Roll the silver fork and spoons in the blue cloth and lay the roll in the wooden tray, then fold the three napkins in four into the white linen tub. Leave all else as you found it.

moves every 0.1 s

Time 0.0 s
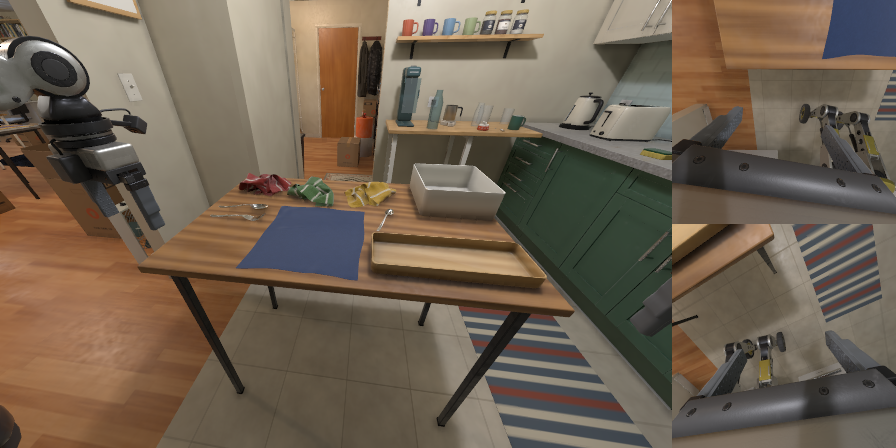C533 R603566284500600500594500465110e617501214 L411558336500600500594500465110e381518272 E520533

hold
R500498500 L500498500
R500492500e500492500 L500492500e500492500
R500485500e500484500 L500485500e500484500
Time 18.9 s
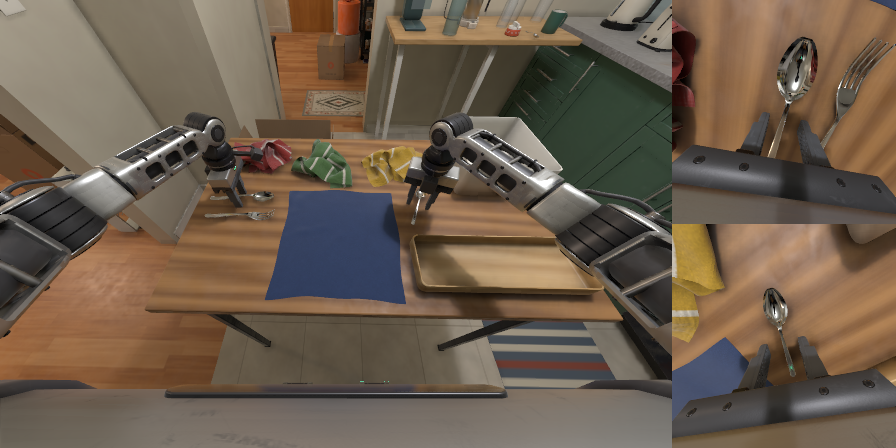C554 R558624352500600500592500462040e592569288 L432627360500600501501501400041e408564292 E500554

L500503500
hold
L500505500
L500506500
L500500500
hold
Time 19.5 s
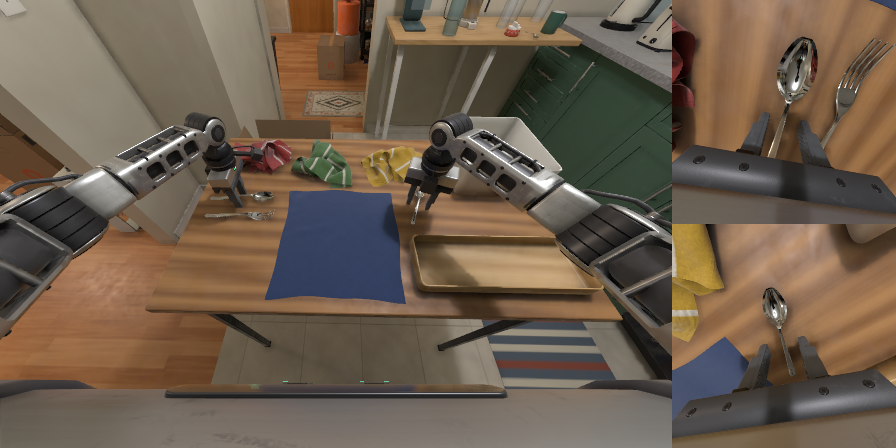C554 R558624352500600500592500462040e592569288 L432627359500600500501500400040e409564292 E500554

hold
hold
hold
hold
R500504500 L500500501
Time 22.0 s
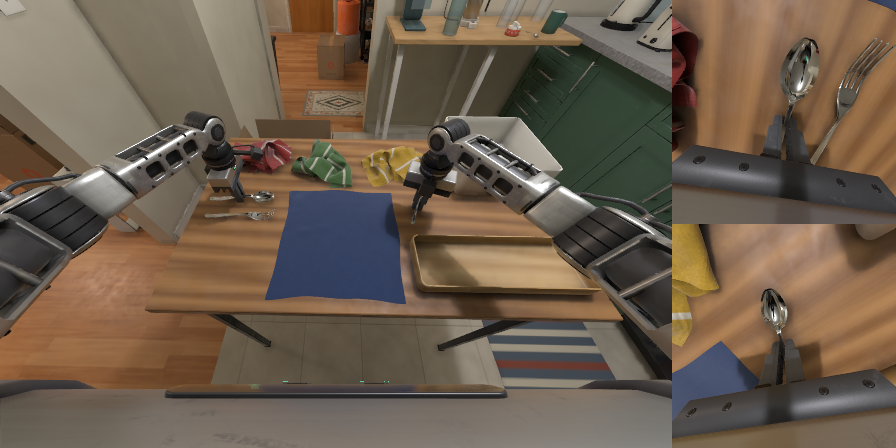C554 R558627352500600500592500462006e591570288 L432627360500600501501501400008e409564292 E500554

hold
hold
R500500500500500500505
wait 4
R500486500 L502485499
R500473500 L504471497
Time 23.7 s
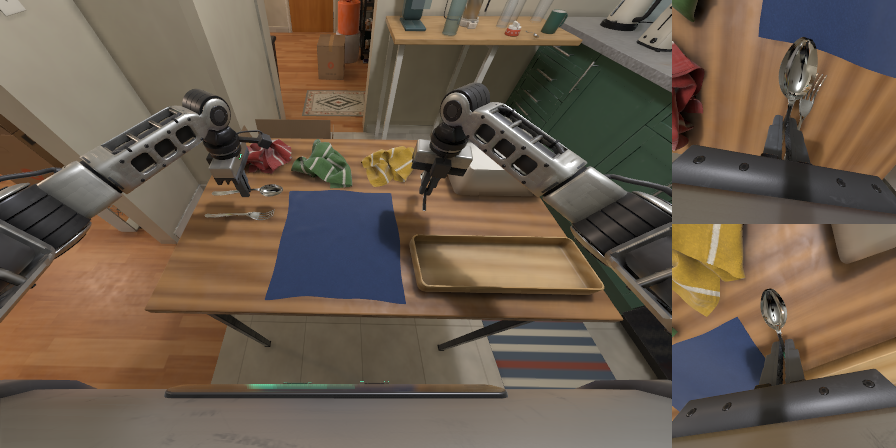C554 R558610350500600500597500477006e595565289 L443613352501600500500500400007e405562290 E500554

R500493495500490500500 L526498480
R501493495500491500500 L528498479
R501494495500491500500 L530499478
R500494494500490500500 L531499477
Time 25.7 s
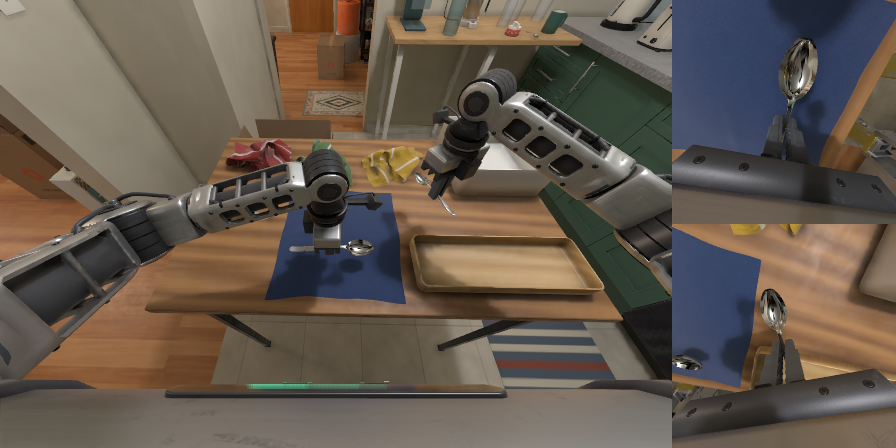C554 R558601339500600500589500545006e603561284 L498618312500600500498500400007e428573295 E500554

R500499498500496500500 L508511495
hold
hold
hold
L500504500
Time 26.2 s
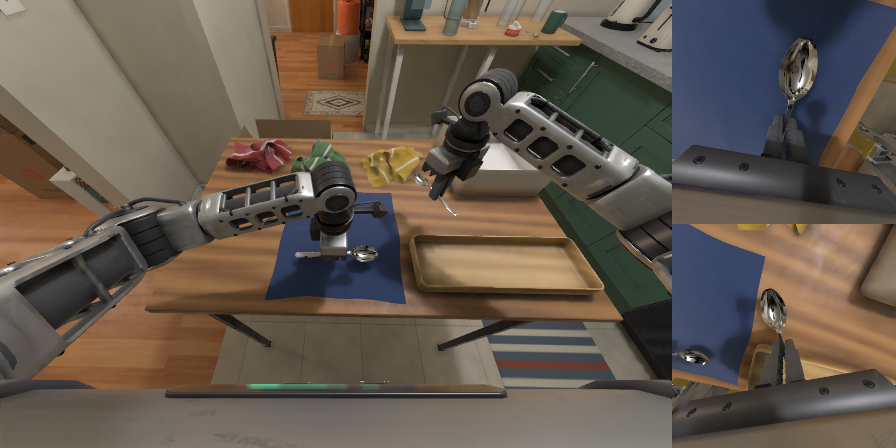C554 R558601338500600500588500548006e603561284 L500621310501600500498500400007e430575294 E500554

L500508500
L499509500
L499508501
L500506501
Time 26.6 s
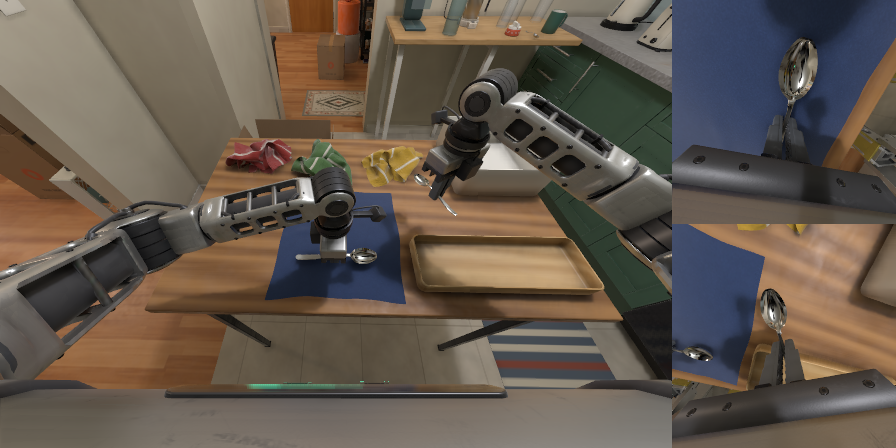C554 R558601338500600500588500548006e603561284 L500624311501600500498500400007e430576293 E500554

L500505500
L500503500
L500502500
hold
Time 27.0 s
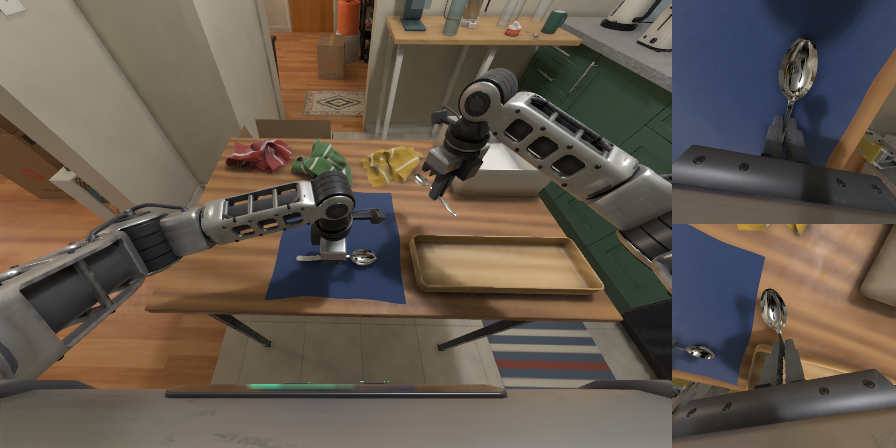C554 R558601338500600500588500548006e603561284 L500626311501600500498500400007e430576293 E500554

L500501500500500500505
L500500500
hold
hold
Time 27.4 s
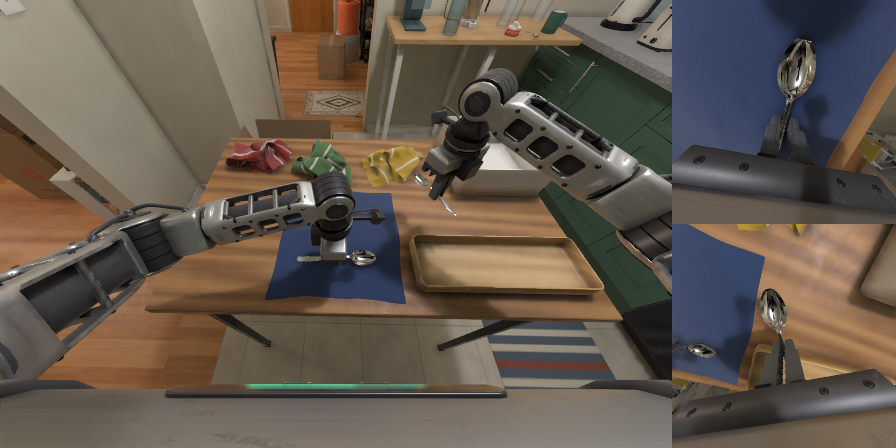C554 R558601338500600500588500548006e603561284 L500626311501600500498500400012e430577293 E500554

L500500500500500500512
hold
L500500500500500500511
hold
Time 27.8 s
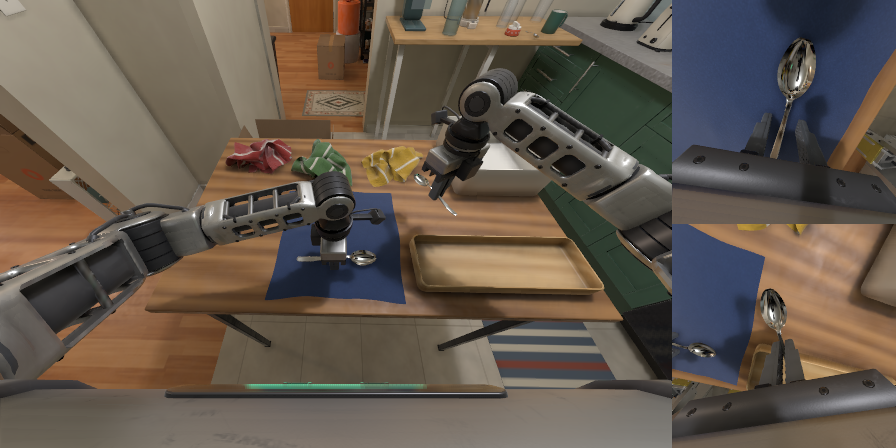C554 R558601338500600500588500548006e603561284 L500626311501600500498500400035e430577293 E500554

hold
hold
L499488500
L499476501
L498475502
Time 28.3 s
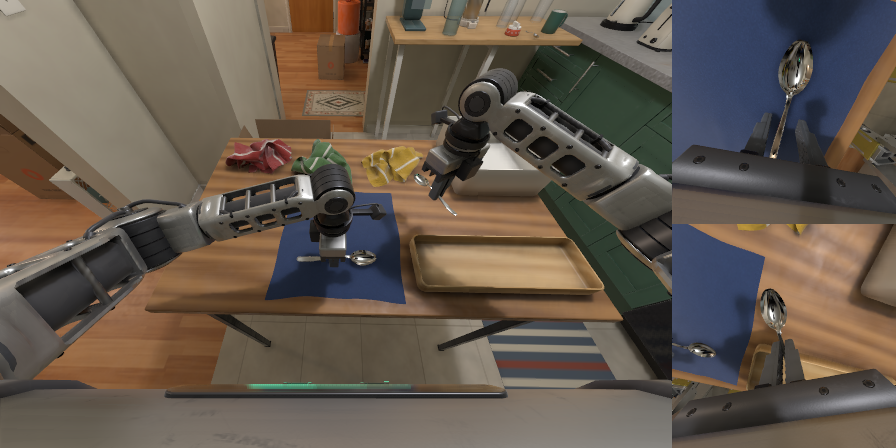C554 R558601338500600500588500548006e603561284 L500621311501600500498500400035e430575294 E500554

L497482502
L493489504
L490494505500500500505
L484497508
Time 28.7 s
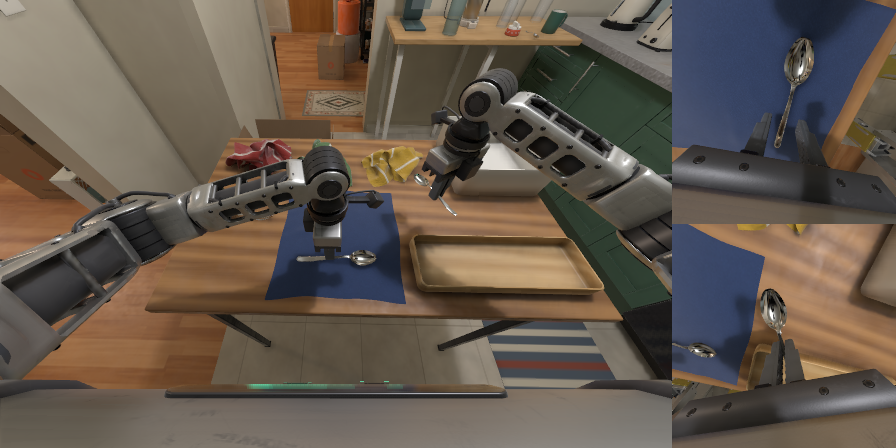C554 R558601338500600500588500548006e603561284 L497615312501600500498500400037e428573295 E500554

L479498511
L474498513500500501497
L470498514
L466498515
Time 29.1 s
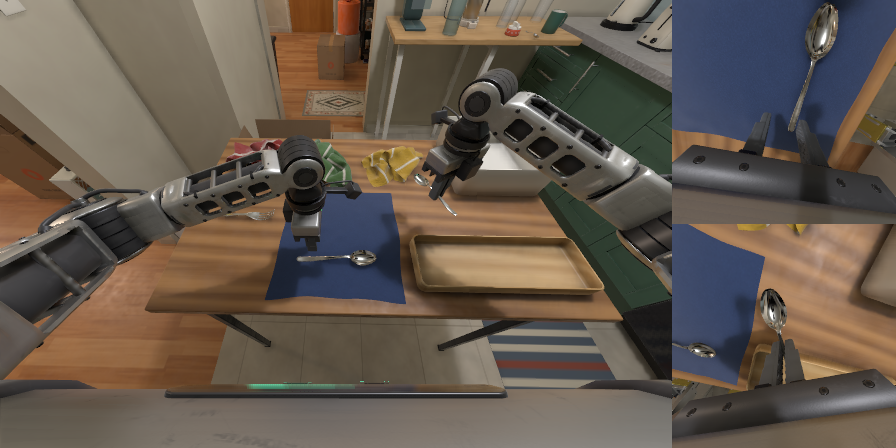C554 R558601338500600500588500548006e603561284 L486614318500600500498500400037e419570293 E500554

L463498517
L461499518
L460499519
L461499518
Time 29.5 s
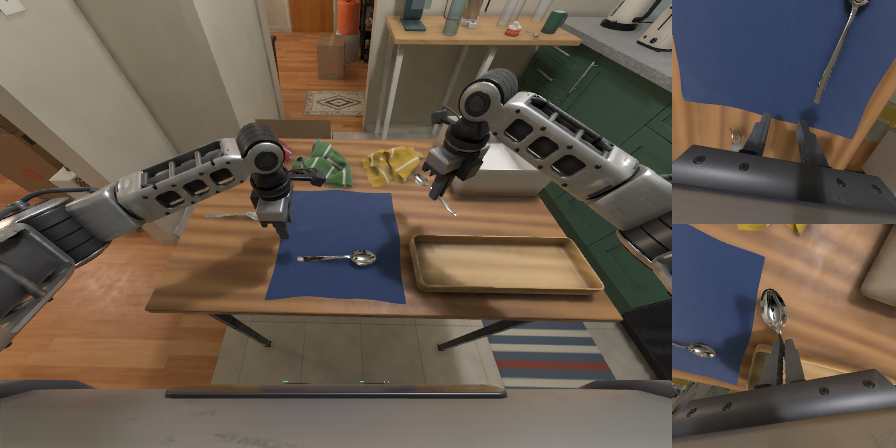C554 R558601338500600500588500548006e603561284 L469614325500600500498500400037e408566289 E500554

L461499518500500500505
L461499518
L463499517500500500497
L467499516
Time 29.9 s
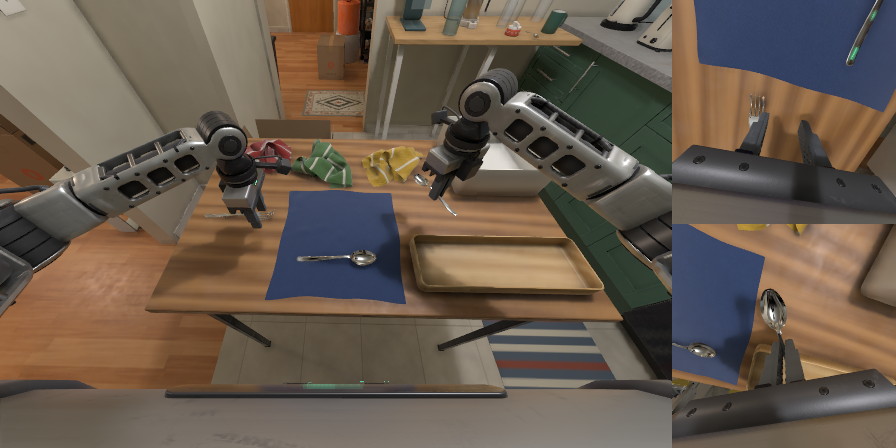C554 R558601338500600500588500548006e603561284 L453613333500600500498500400040e399563285 E500554

L470500515
L474500513
L478500512
L482502510
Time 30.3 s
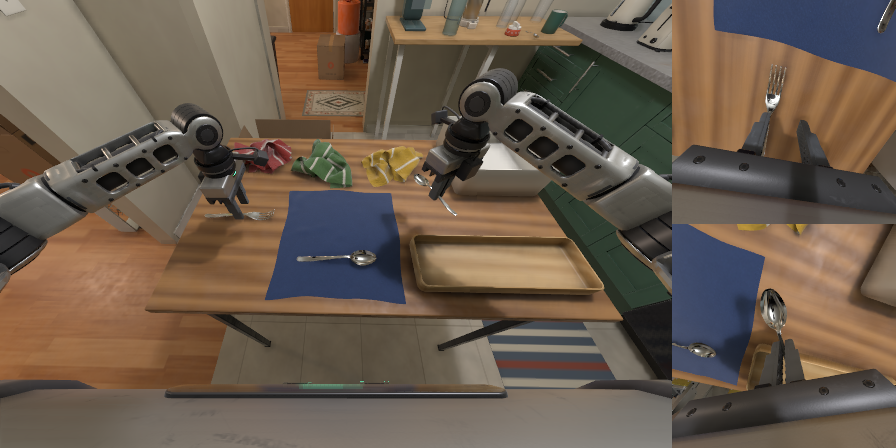C554 R558601338500600500588500548006e603561284 L441613339500600500498500400039e396561283 E500554

L485506508
L488511507500500501505
L489515506
L491517506
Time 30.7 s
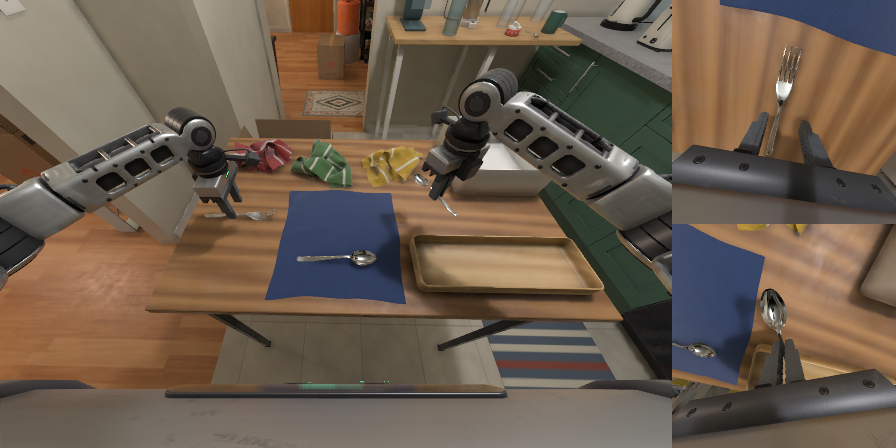C554 R558601338500600500588500548006e603561284 L436617342500600500498500400044e396561283 E500554

L492516505500500500497
L496510502
hold
L500500500
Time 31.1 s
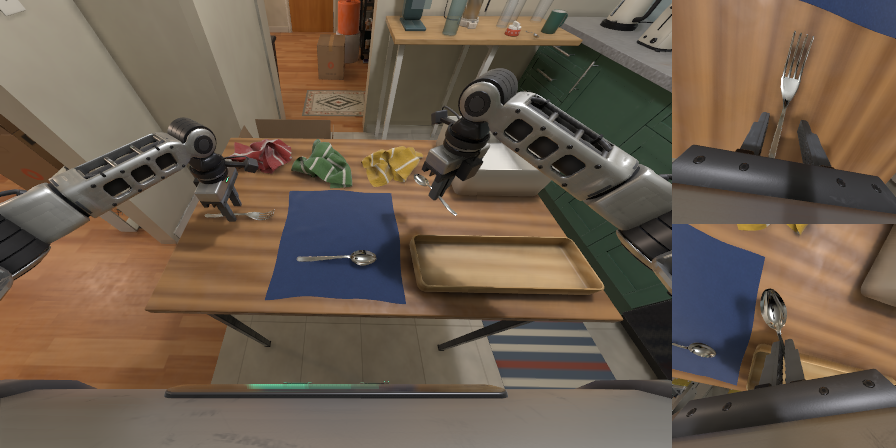C554 R558601338500600500588500548006e603561284 L434622343500600500498500400041e396562282 E500554

hold
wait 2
L500503501
L500507501
L500508501500501500500
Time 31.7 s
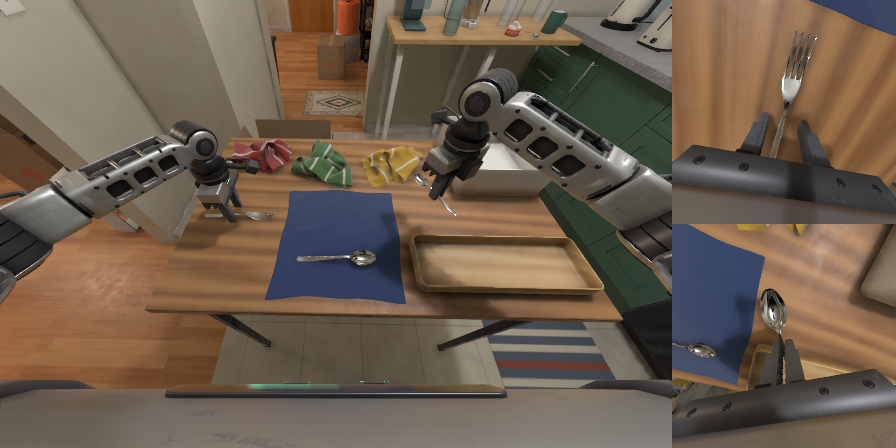C554 R558601338500600500588500548006e603561284 L434624344500600500498500400041e396563282 E500554

L500507501
L500507501
L500506501
L500504501500501499500
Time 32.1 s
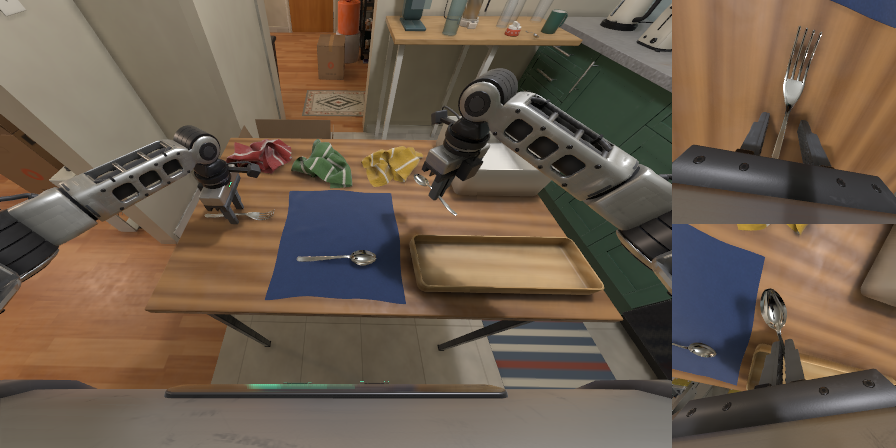C554 R558601338500600500588500548006e603561284 L434626344500600500497500400041e397564282 E500554

L500502500
hold
hold
L500500500500500500495
hold
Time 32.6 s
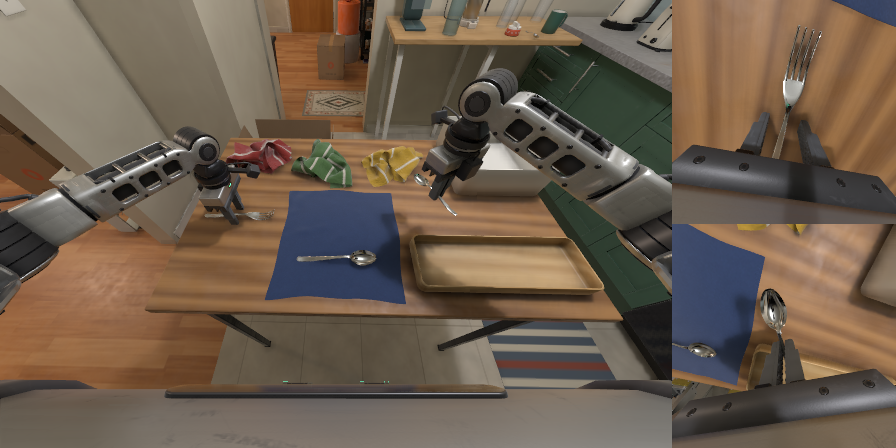C554 R558601338500600500588500548006e603561284 L434627344500600500496500400036e397564282 E500554

L500500500500500500495
hold
L500500500500500500495
hold
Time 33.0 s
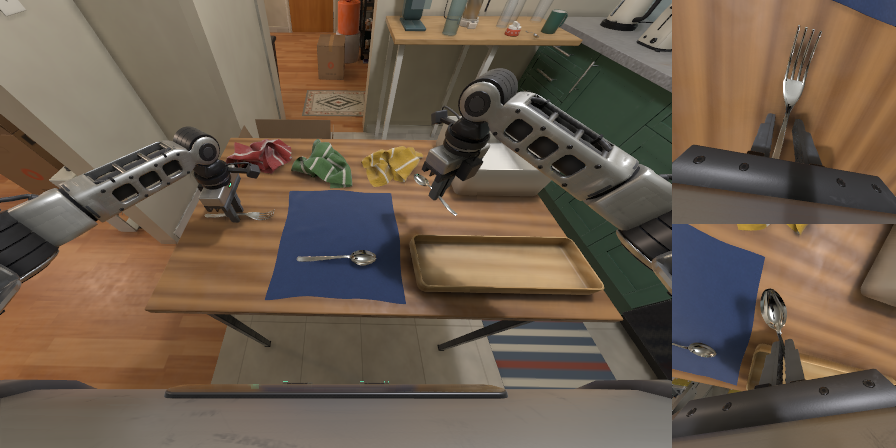C554 R558601338500600500588500548006e603561284 L434627344500600500496500400026e397564282 E500554

L500500500500500500495
hold
L500500500500500500495
hold
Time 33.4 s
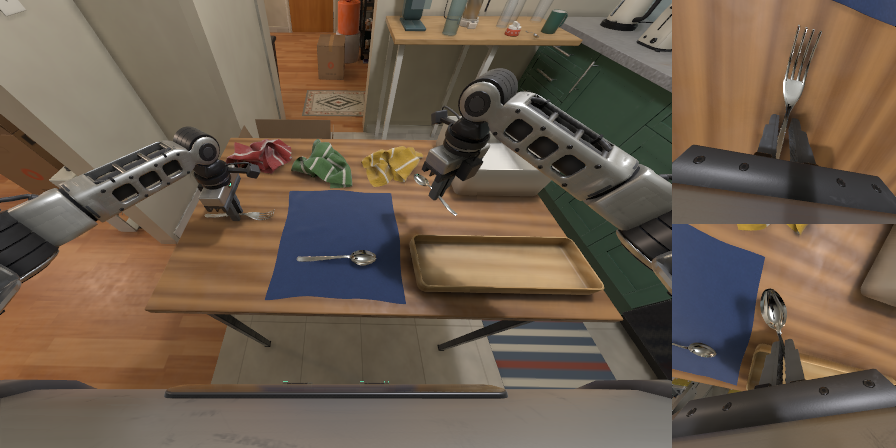C554 R558601338500600500588500548006e603561284 L434627344500600500496500400016e397564282 E500554

L500500500500500500494
hold
L500500500500500500497
hold
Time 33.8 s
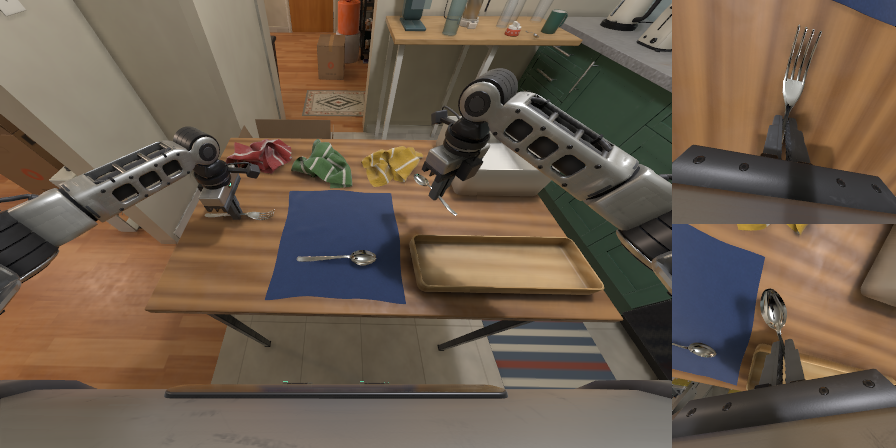C554 R558601338500600500588500548006e603561284 L434627344500600500496500400007e397564282 E500554

hold
hold
L502485499500500500497
L503472499
L504470499
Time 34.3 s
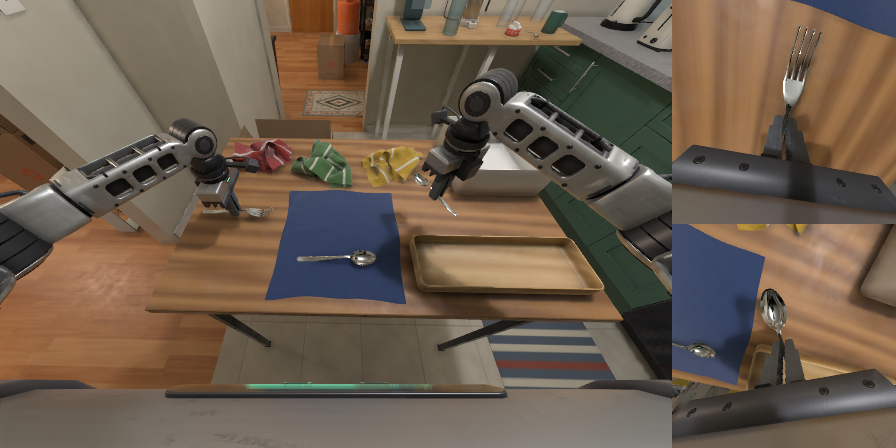C554 R558601338500600500588500548006e603561284 L434621344500600500496500400007e396562283 E500554

L506477498e497490503
L509486496
L512493495
L517497493
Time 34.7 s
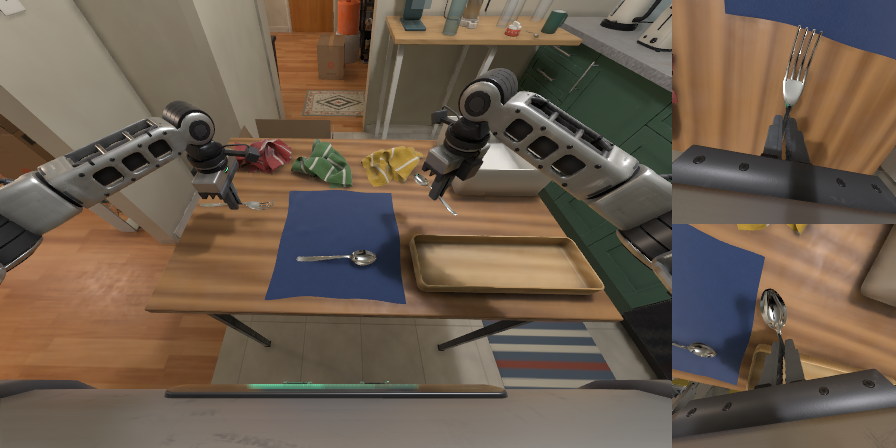C554 R558601338500600500588500548006e603561284 L438614342500600500496500400007e396560284 E500554

L522498491500499500500
L525499488
L528499486
L532498484
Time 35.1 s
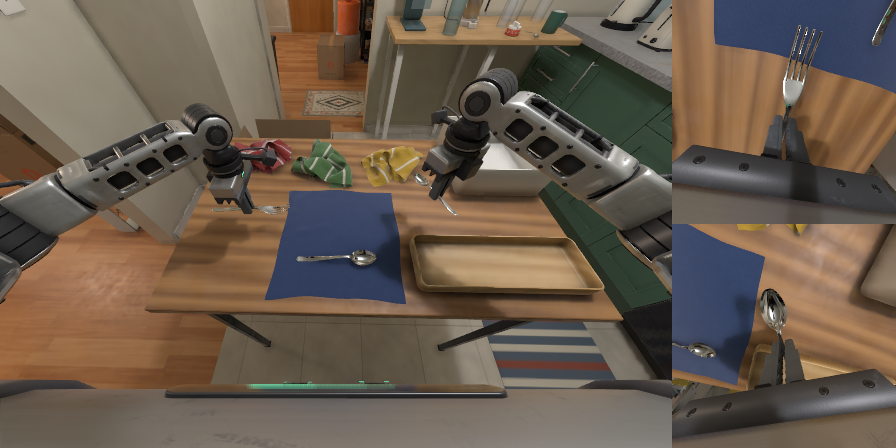C554 R558601338500600500588500548006e603561284 L448613338500600500497500400007e399561285 E500554

L534498483
L536499482
L537499482
L537499482
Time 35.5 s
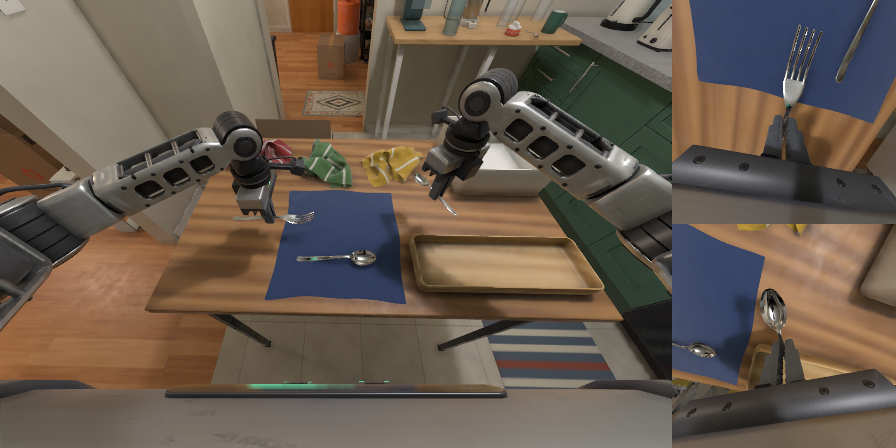C554 R558601338500600500588500548006e603561284 L464612330500600500497500400007e405565289 E500554

L536499482
L535499482
L535499483500499500500
L532500484
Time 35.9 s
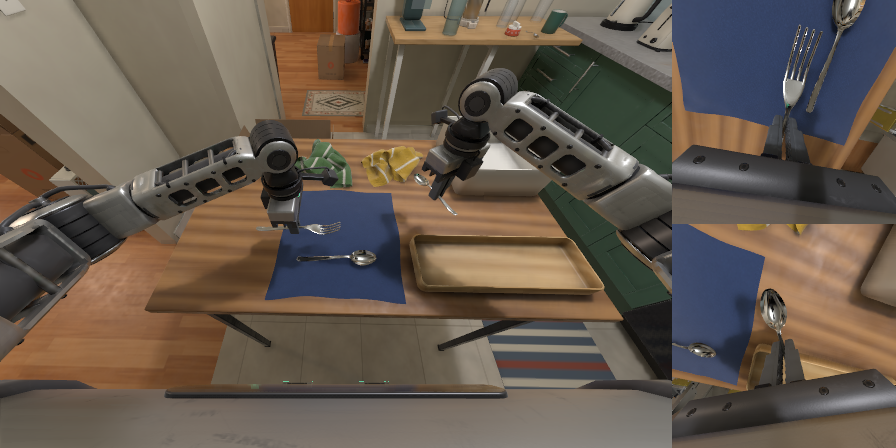C554 R558601338500600500588500548006e603561284 L479612322500600500498500400007e414568292 E500554

L530500485
L526500487
L523500488
L519502490
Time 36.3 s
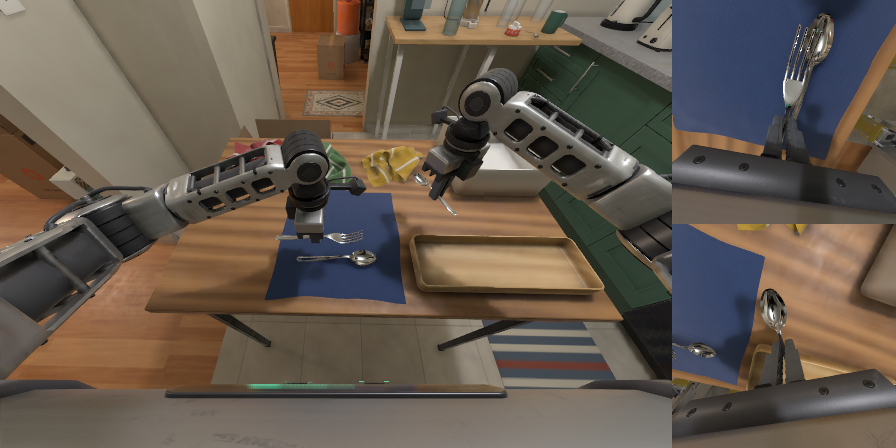C554 R558601338500600500588500548006e603561284 L491612316500600500498500400007e423571295 E500554

L517504491
L515507492
L513510493
L512512494
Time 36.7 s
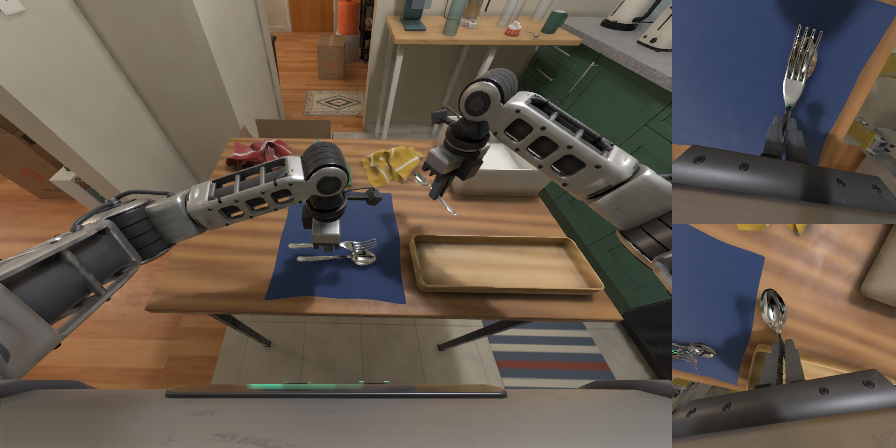C554 R558601338500600500588500548006e603561284 L497615313500600500498500400007e428573295 E500554

L511512495
L506507496
hold
L500500500
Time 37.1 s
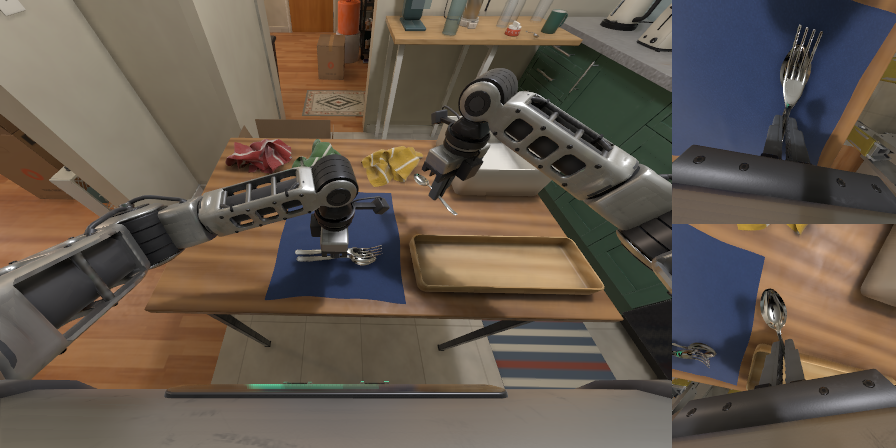C554 R558601338500600500588500548006e603561284 L500618311500600500498500400007e431574294 E500554

hold
hold
L500501500
L500503500
L500504499
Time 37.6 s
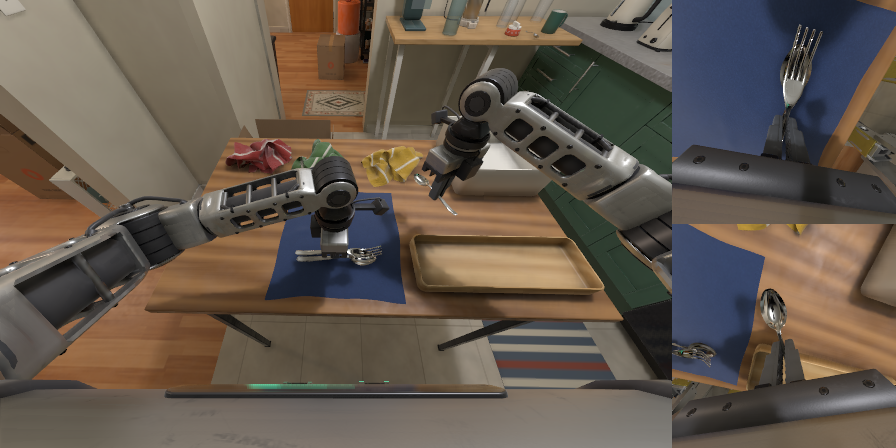C554 R558601338500600500588500548006e603561284 L500619311500600500498500400007e431575294 E500554

L499503499
L499503500
L499504500
L500504499
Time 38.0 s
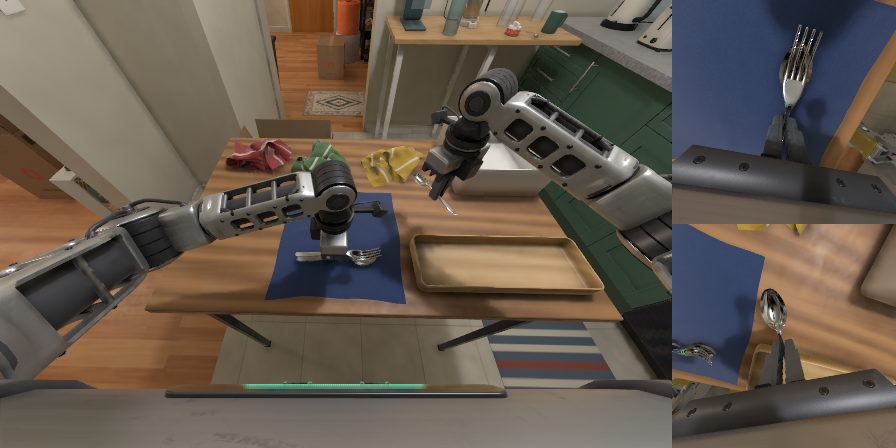C554 R558601338500600500588500548006e603561284 L500621311500600500498500400007e430575294 E500554

L500504499
L499503500
L499503500
L499504500
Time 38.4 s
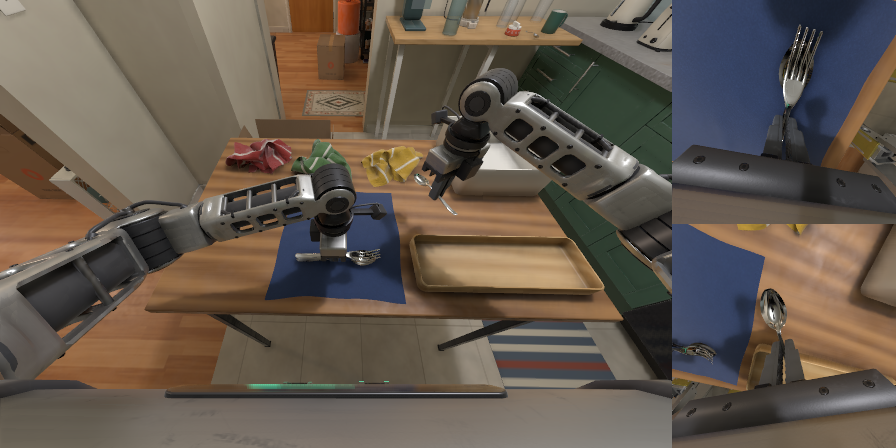C554 R558601338500600500588500548006e603561284 L500622311500600500498500400007e430576293 E500554

L500504499
hold
hold
L500500500
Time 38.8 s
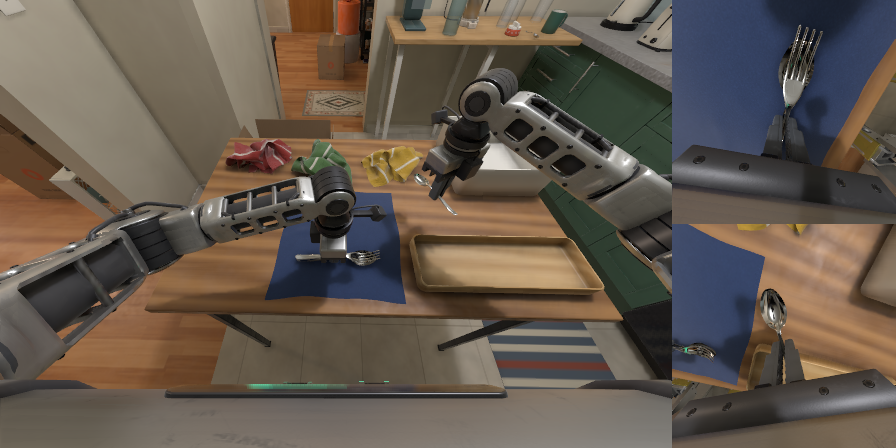C554 R558601338500600500588500548006e603561284 L500623311500600500498500400007e430576293 E500554

L500500500500500500503
hold
L500500500500500500508
hold
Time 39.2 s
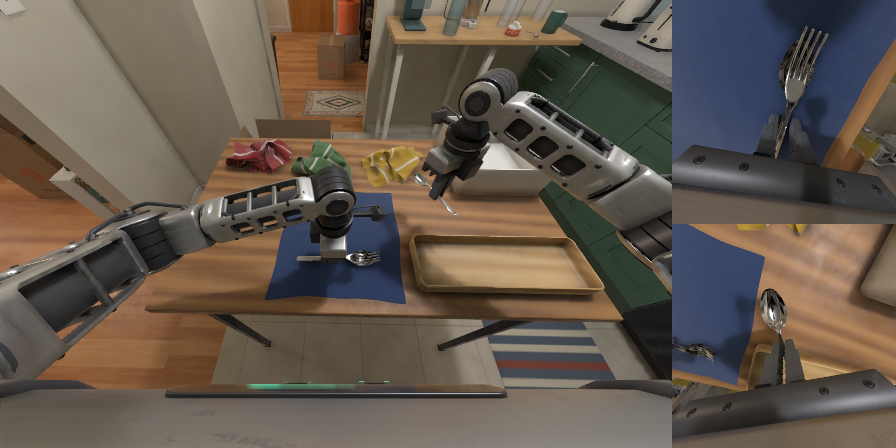C554 R558601338500600500588500548006e603561284 L500623311500600500498500400017e430576293 E500554

L500500500500500500509
hold
hold
L500497500
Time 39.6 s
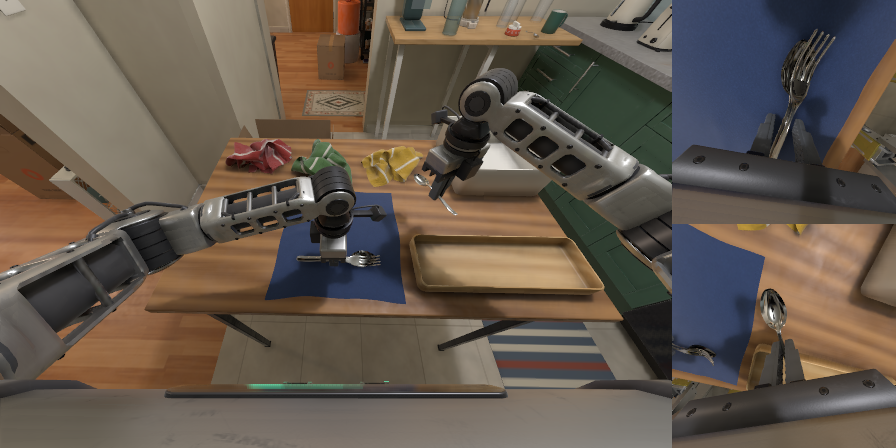C554 R558601338500600500588500548006e603561284 L500623311500600500498500400026e430576293 E500554

L500494500
L499489500e499493505
Re502496500 L499485500
L498481500
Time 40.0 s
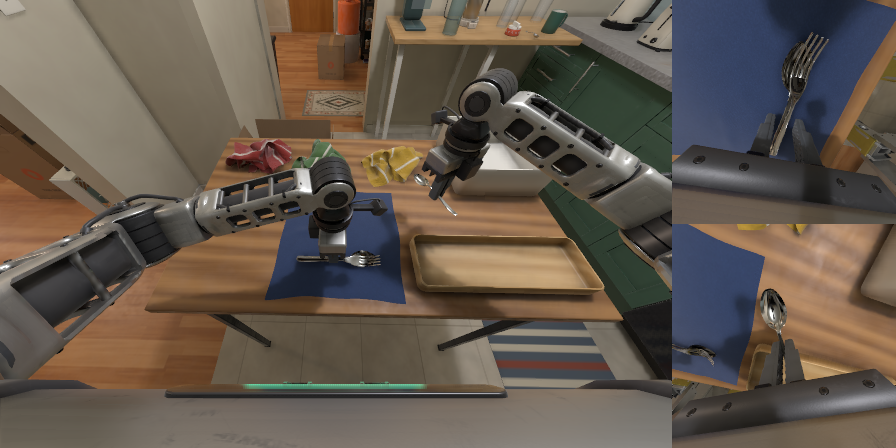C554 R558601338500600500588500548006e604560284 L499618311500600500498500400026e430574294 E500554

L499480500e499488507
L499487500e499490506
hold
L500500500
hold
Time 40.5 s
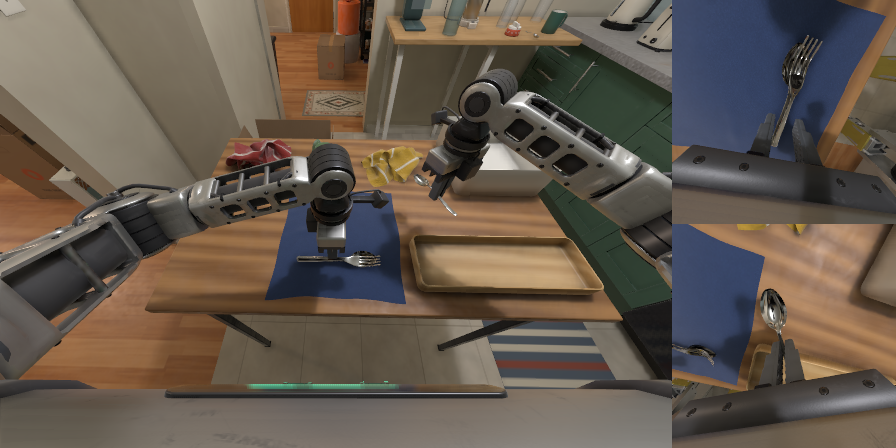C554 R558601338500600500588500548006e604560284 L499613311500600500498500400026e429571296 E500554

R499500499500499500500 L499499500
R495501496500493500500 L489496498e488493501
R490502493500488500500 L479493496e477486501
R487503492500485500500 L474492494e473488498
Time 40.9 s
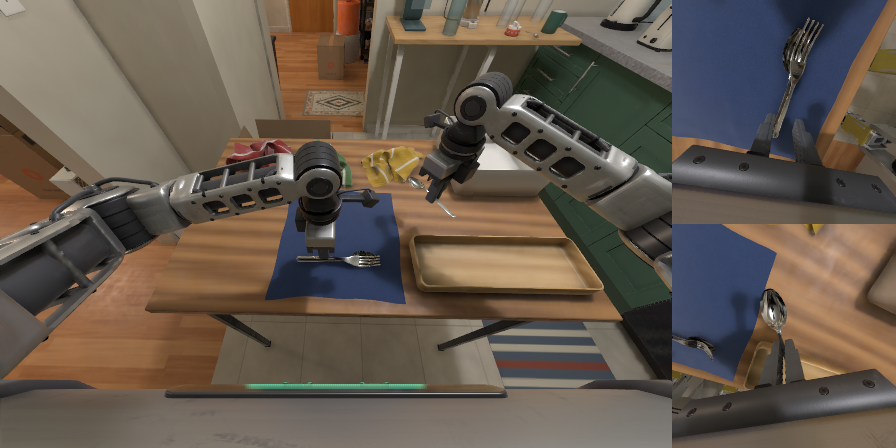C554 R555601336500600500581500558006e604560284 L493611309500600500498500400026e424568297 E500554

R486503491500485500500 L474492494
R485503491500485501500 L475493495
R484503491500485501500 L475493495
R483504491499485500500 L476495494
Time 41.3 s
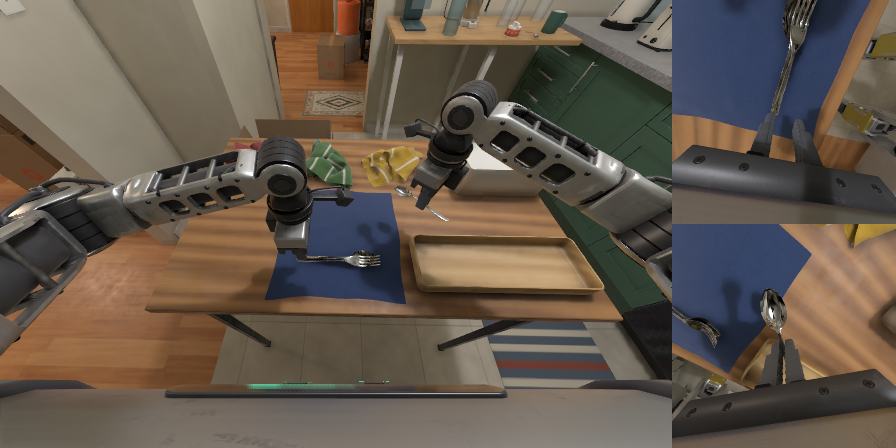C554 R548603332499600500566500575006e602561285 L482608307500600500498500400026e413565294 E500554

R481504491500485500500 L477496495
R481504491500485500500 L477497495
R480504491500486500500 L477498494500500500504
R477504490500487500500 L477499494
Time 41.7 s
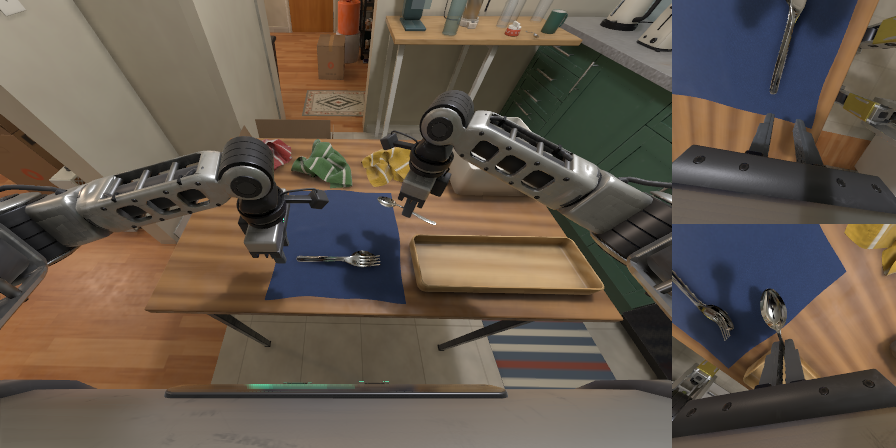C554 R540605328500600500548500588006e598563287 L472607305500600500498500400030e404563289 E500554

R475504490500488500500 L477499494500500501506
R472504490500489500500 L476500494
R469504489500490500500 L475500493499500500504
R466504488500490500500 L474500493
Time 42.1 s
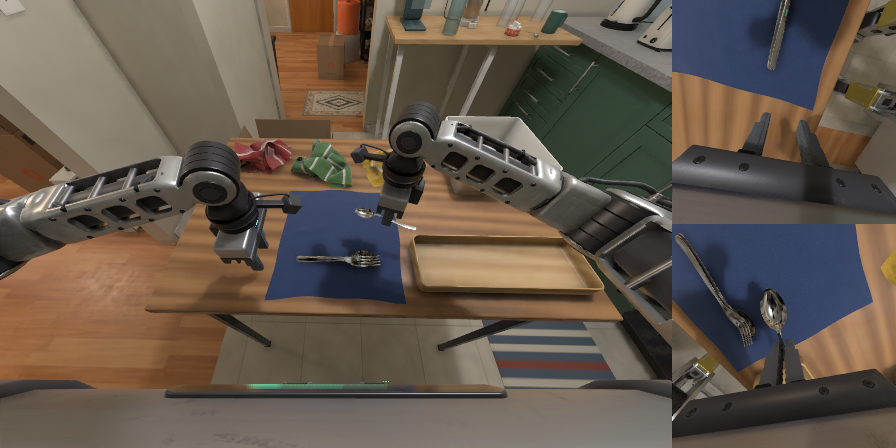C554 R527606324500600500533500594006e591565291 L461607302500600500498500400038e394560282 E500554

R464505489500489500500 L475500493500500500504
R464505490500489501500e477496513 L477500493
R466506489500489501500e478493513 L479500494500500500504
R468506490500489500500e478498510 L481500495
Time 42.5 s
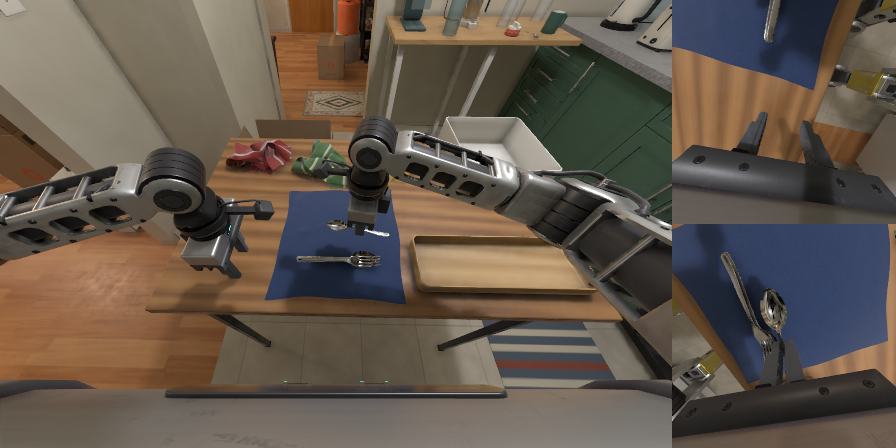C554 R512609319500600500517500599006e581565296 L452607299500600500498500400046e386557273 E500554

R470506491500489500500e476502508 L484500495500500500504
R474506493500490500500 L489500496
R478507494500490501500 L493500498
R482509495
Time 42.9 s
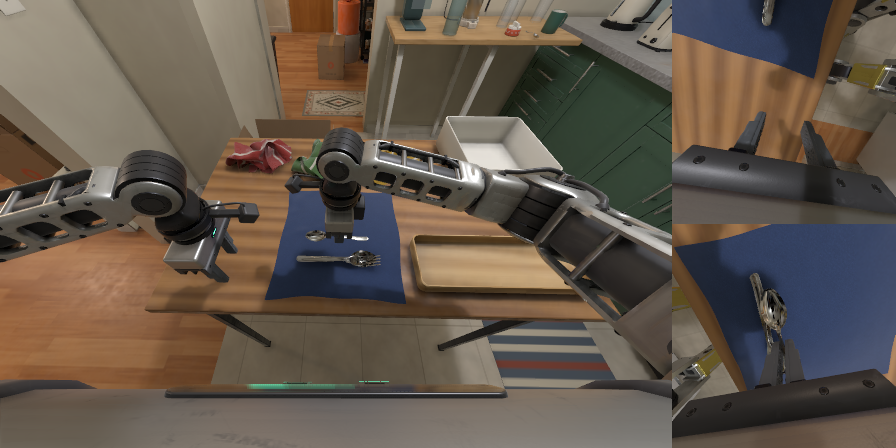C554 R501612316500600500502500600006e572565299 L447607298500600500498500400050e382554268 E500554

R485510496
R488511497500500500500
R490511498
R494508499
